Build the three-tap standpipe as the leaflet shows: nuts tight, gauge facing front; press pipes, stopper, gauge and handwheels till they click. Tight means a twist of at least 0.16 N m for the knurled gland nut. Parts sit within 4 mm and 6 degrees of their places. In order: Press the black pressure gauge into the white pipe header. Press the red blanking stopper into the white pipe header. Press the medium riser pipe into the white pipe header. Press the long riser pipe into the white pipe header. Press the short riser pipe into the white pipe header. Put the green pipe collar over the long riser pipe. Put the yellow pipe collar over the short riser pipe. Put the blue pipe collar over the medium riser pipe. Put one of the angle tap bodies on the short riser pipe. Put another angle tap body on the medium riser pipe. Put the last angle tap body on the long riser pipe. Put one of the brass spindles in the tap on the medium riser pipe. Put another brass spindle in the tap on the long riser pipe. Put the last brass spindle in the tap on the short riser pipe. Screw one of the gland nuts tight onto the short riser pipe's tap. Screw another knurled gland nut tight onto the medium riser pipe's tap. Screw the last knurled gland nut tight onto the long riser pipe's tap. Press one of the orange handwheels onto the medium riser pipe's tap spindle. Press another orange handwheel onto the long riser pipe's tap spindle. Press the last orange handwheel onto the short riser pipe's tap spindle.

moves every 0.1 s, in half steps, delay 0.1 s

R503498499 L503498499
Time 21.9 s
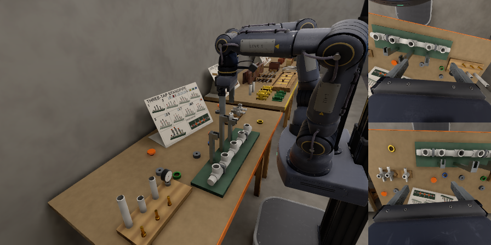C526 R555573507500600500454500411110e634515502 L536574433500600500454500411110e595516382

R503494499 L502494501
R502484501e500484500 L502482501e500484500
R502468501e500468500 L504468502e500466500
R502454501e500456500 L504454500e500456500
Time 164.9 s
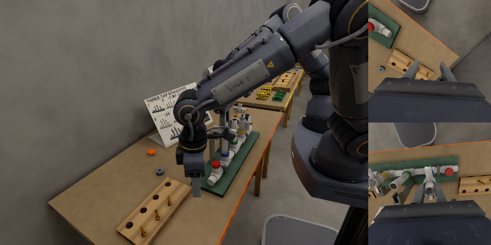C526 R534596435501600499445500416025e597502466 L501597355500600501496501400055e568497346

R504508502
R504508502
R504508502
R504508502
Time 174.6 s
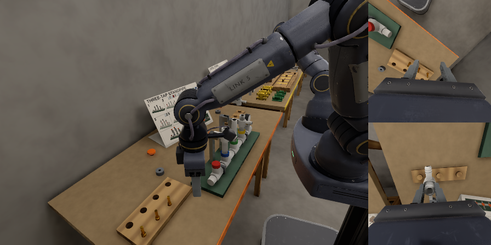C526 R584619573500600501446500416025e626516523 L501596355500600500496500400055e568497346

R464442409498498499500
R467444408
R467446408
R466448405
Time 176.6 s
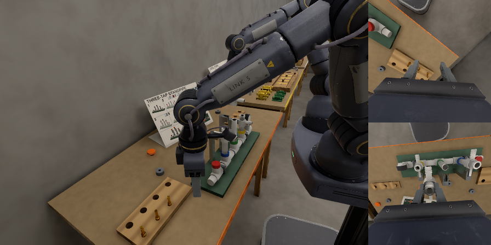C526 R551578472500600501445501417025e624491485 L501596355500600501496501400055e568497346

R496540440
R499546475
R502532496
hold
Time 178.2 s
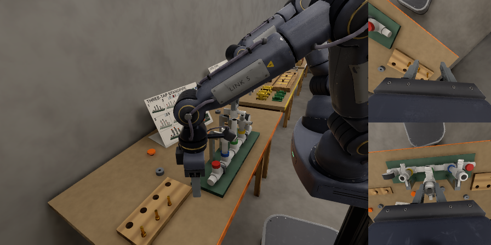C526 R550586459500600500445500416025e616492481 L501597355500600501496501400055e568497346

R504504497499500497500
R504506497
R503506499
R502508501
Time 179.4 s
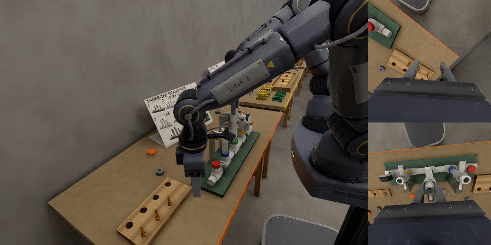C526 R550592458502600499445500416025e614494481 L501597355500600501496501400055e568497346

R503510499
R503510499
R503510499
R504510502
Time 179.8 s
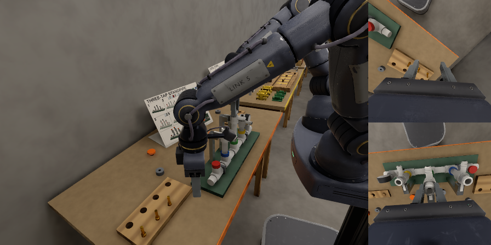C526 R550594458501600500445500416025e612494481 L501597355500600501496501400055e568497346

R504514502
R504518502
R502498501
hold
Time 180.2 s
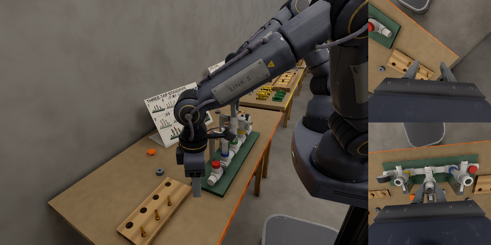C526 R550594458501600500445500416025e612494481 L501597355500600501496501400055e567497346

hold
hold
hold
hold
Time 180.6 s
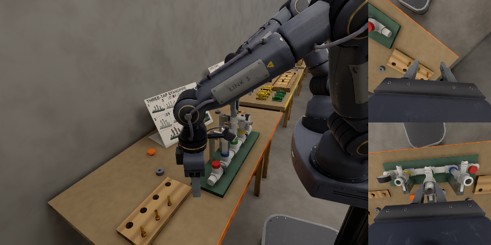C526 R550594458502600500445501416025e612494480 L501597355500600501496501400055e568497346

R504498500500500500519
hold
hold
hold
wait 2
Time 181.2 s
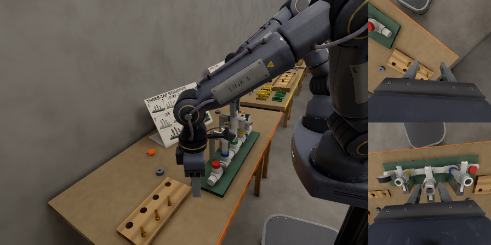C526 R550594458502600500445501416044e612494480 L501597355500600501496501400055e568497346

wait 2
R503472504 L474496512500500500478
R503446508 L443494526
R503438535499498502500 L414502540500502500500
R507450568 L403516544
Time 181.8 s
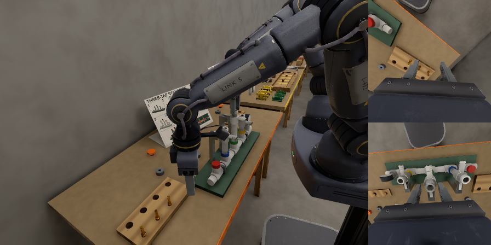C526 R550589458502600500445501416044e615493481 L495596357500600501496501400052e563500348

R512468599500498500500 L405540545500504500500
R512488613500498500500 L415562541499506502500
R512508617500500500500 L428582534499504502500
R510522616500506500500 L440592526
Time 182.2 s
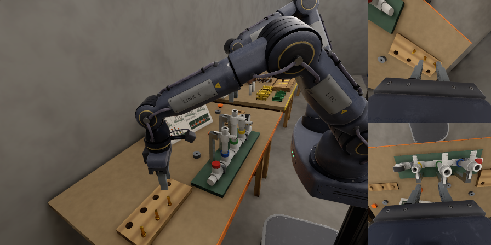C526 R551582476501600499446500416044e622492487 L476604366501600501493501400033e546513355

R509534614502510501500 L454602522500498500500
R510540607502510501500 L466600519
R513542609502508501500 L481590511
R517540606502506501500 L496566505
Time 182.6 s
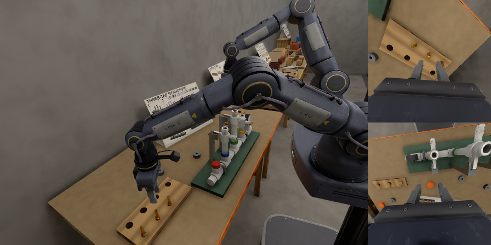C526 R553588499501600499442500418044e623494493 L465624371501600500494500400033e534530360

R520530610 L504536500
R523522612
R521514615 L503498499
R516510608
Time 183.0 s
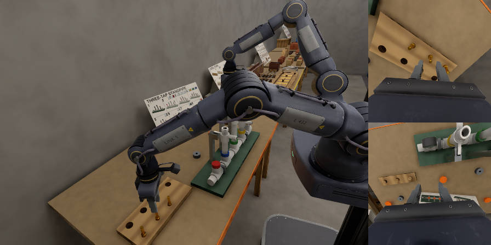C526 R556595522501600500440500420044e622498500 L464633372501600500494500400033e532535361

R513504591
R512500566
R508498538
hold
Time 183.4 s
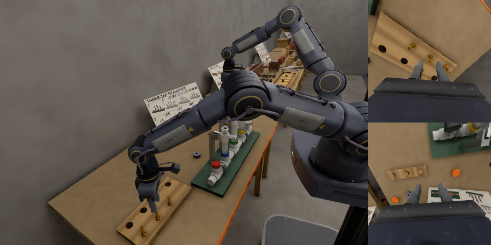C526 R559596541501600500440500420044e621503506 L464633372501600500494500400033e532535361

hold
R501498498
L503502499
L498524499
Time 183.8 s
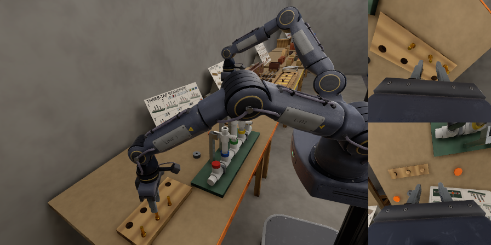C526 R559596542501600500440500420044e621503507 L464633372501600500494500400033e532535361

L496546498499498502500
L496552498
L498542499
L500524500
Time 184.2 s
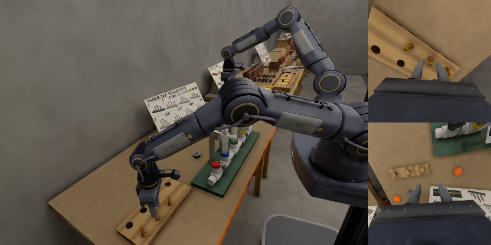C526 R559596542501600500440500420044e621503507 L463641372500600500495500400033e530540362

hold
hold
L503496499502500501467
hold
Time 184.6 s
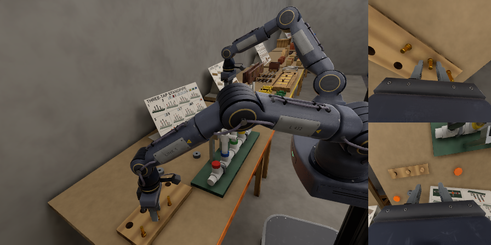C526 R559596542501600500440500420044e621503507 L463644372500600500495500400033e529543362

hold
hold
hold
hold
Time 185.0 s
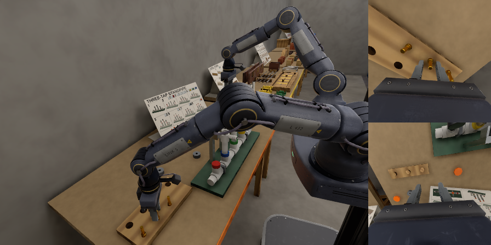C526 R559596542501600500440500420044e621503507 L463644372500600501495501400024e529542361

hold
hold
hold
hold
L502472501
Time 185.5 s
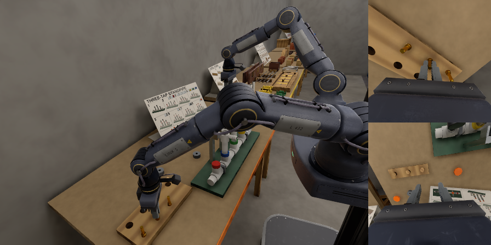C526 R559596542501600500440500420044e621503507 L463644372500600500495500400009e529543361

L504442502500502500500
L515416514
L529408527500502500500
L545410544500504500500
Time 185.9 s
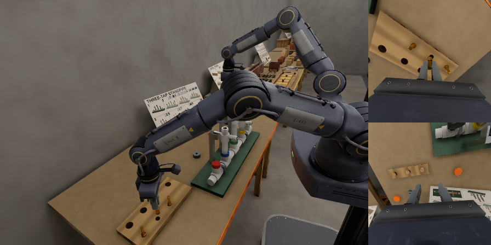C526 R559596542501600500440500420044e621503507 L465632374499600501494501400009e532536361

L555418556
L562424564498504499500
L562428559499504497500
L564426560
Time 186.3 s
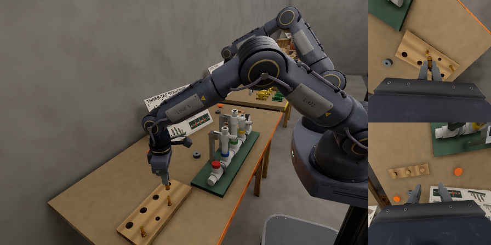C526 R559596542501600500440500420044e621503507 L476615385499600500491500400009e540519364

L567426559
L567426564
L567430564
L570430566
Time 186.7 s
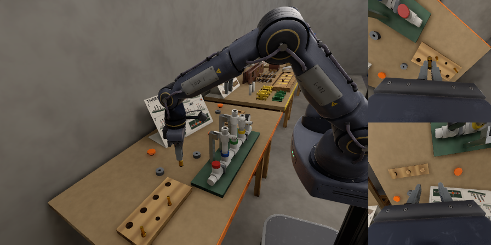C526 R559596542501600500440500420044e620503507 L489600398500600500490500400009e551507367

L574432563500498500500
L578436563
L578446563
L579454566501498498500e534478503
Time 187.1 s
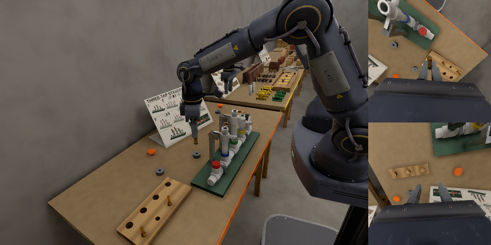C526 R559596543501600500440500420044e620503507 L504587411499600500491500400009e562498369

L583458567
L585464568500498500500
L583470567500498500500
L583488567
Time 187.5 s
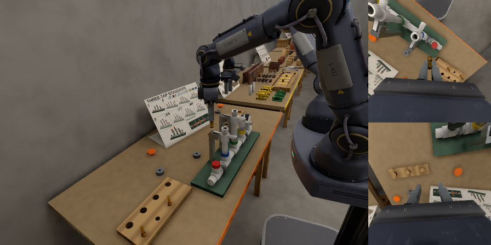C526 R559596543501600500440500420044e620503507 L521579425500600500493500400009e570493370

L577510560501498498500
L552534539
L525544517
L506532501
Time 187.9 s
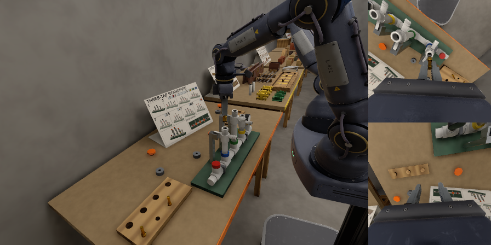C526 R559596543501600500440500420044e620503507 L534583436500600500494500400009e573492375

L501512498
hold
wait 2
L502502496
L502506496
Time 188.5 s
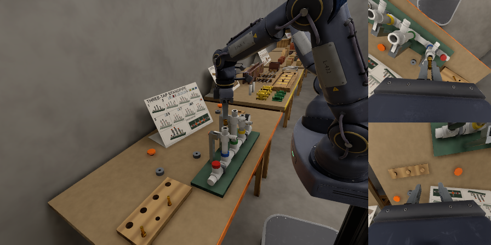C526 R559596543501600500440500420044e620503507 L534586436500600500494500400009e572492376

L500508496
L499508497
L501508498
L504508497
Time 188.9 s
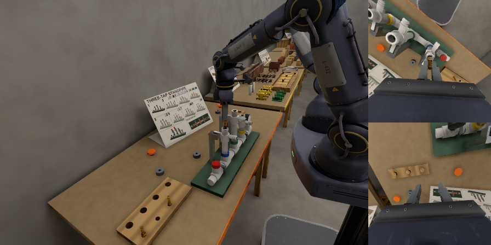C526 R559596543501600500440500420044e620503507 L534588436500600500494500400009e571493376

L502508496
L501510498
L502510496
L504512495
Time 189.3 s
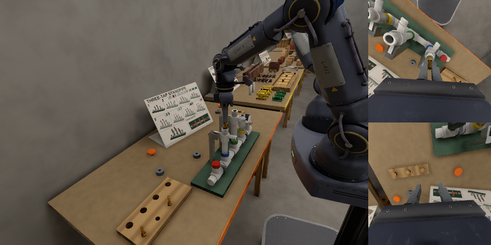C526 R559596543501600500440500420044e620503507 L534590436500600500494500400009e570493377

L502512496
L501512498
L501510498
L501510498
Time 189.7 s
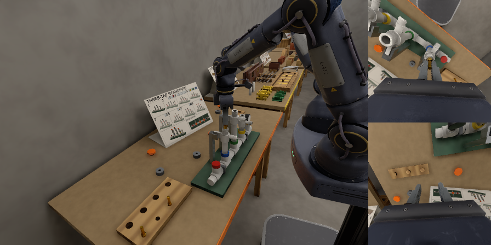C526 R559596543501600500440500420044e620503507 L534592436500600500494500400009e570494378

L501508498
L501510498
L504510497
L504510497
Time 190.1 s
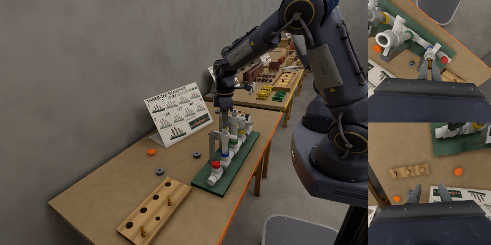C526 R559596543501600500440500420044e620503507 L534595436500600500494500400009e569494379

L502508496
L504512497
L504516497
L501498498500500500500
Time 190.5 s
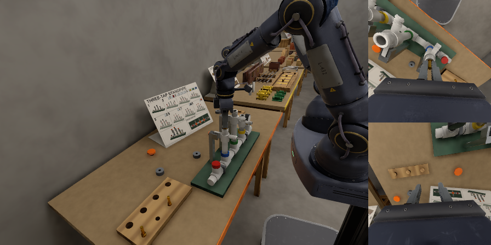C526 R559596543500600500440500420044e620503507 L534596436500600501494500400009e569494379

hold
L501498498
hold
hold
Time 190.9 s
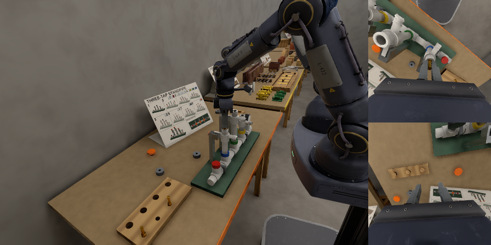C526 R559596543501600500440500420044e620503507 L534596436500600500494500400009e569494379

hold
L503498499500500500517
hold
hold
hold
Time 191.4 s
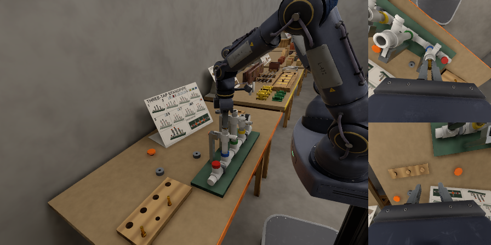C526 R559596543501600500440500420044e620503507 L534596436500600500494500400009e569494379

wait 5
L502500496
hold
hold
L502498496
hold
hold
L502472496
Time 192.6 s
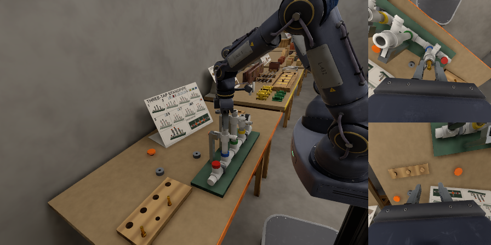C526 R559596543501600500440500420044e620503507 L535596435500600500494500400026e569494379

L496448494501500498508
L475438479
L449448459500498500500
L424474442
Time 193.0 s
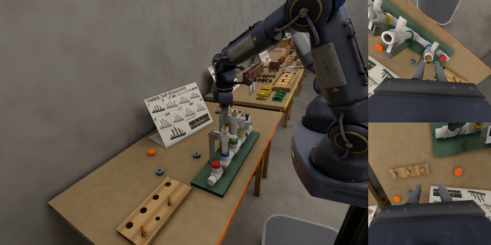C526 R559596543500600500440500420044e620503507 L533587434501600501494501400031e571493375

L411504436500496500500
L408530433
L411544432
L419550434
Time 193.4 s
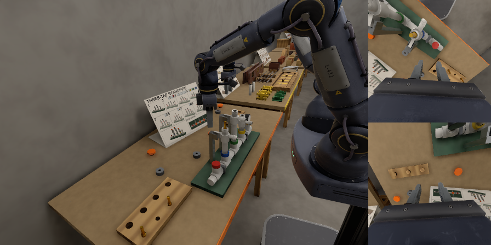C526 R559596543500600500440500420044e620503507 L515587422501600501496501400034e566495371

L425554434
L429558436
L428562433
L431564437
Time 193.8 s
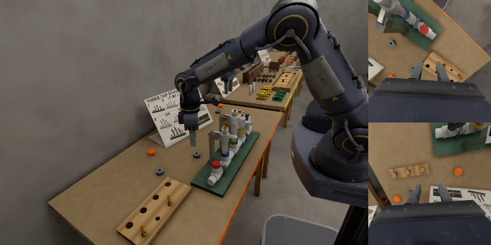C526 R559596543500600500440500420044e620503507 L499598408501600501496501400034e556502370

L432568435499500502500
L435566437499502502500
L436566435
L441574442
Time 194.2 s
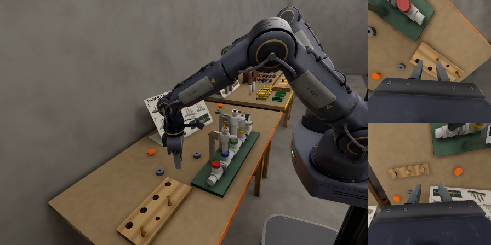C526 R559596543500600500440500420044e621503507 L484612396501600500495500400034e545512368

L450582451501502503500
L470576470
L488560488
L498534499
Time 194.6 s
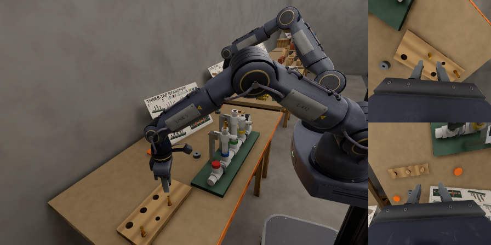C526 R559596542501600500440500420044e621503507 L474628386501600501494501400034e536525366

hold
L503498499500500500500
hold
hold
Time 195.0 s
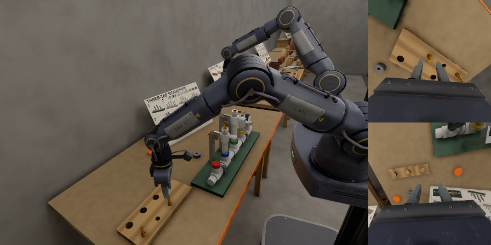C526 R559596542501600500440500420044e621503507 L474632385500600500494500400034e535528367

hold
hold
L502498501
hold
L502498501
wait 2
L500524500
L500550500
L502556501
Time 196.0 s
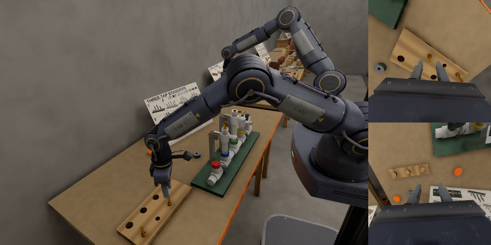C526 R559596542500600500440500420044e621503507 L473634386500600501494501400034e534529367

L502542501
L503524499
hold
hold
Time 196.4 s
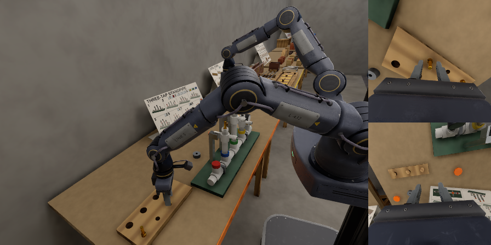C526 R559596542501600500440500420044e621503507 L473643386500600500494500400034e532535368

L503498499500500500466
hold
hold
hold
hold
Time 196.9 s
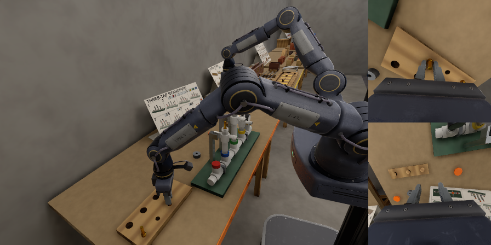C526 R559596542501600500440500420044e621503507 L473643386500600500494500400011e532535368

hold
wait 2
L502472501
L503442504
L512416517
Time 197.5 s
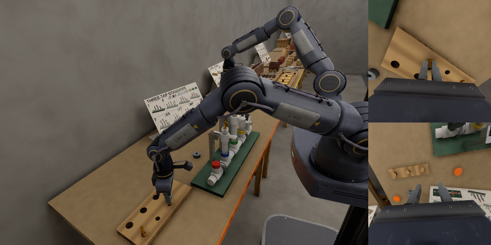C526 R559596542501600500440500420044e621503507 L473642386501600500494500400009e532534368

L525410535
L537410552500498500500
L548418561
L554420567500498500500
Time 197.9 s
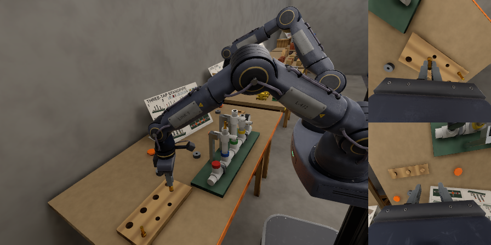C526 R559596542501600500440500420044e621503507 L477625392500600500495500400009e539521369

L557424566
L558426564e540454513
L561428566e539458510
L565426567
